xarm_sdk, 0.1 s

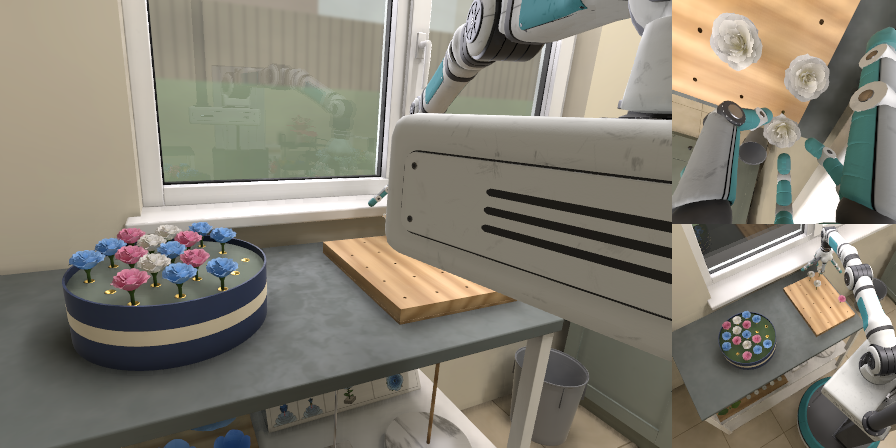R 669 -412 104, 0 5 -100, 68 -73 -4, 56, tips 0 -35 147, 113 -37 129, 21 29 147, -21 29 147, -112 -37 130. Base. Camera 8 370 347, 76 -59 -28, -61 -79 3
arm.set_servo_cartesian([669.3, -412.2, 104.1, -177.8, -1.8, 42.9])
arm.set_gripper_position(299)
arm.move_thumb(0.0, -35.5, 146.9)
arm.move_index(113.1, -36.9, 128.9)
arm.move_middle(21.2, 28.8, 146.5)
arm.move_ring(-21.2, 29.3, 147.0)
arm.move_little(-112.3, -36.6, 129.7)
base.move(0.0, 0.0, 0.0)

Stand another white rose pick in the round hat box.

arm.set_servo_cartesian([668.7, -411.0, 104.6, -177.8, -1.8, 42.9])
arm.set_gripper_position(297)
arm.move_thumb(0.0, -35.1, 146.9)
arm.move_index(113.3, -36.8, 128.5)
arm.move_middle(20.5, 28.1, 146.5)
arm.move_ring(-21.3, 29.3, 147.0)
arm.move_little(-112.5, -36.7, 129.5)
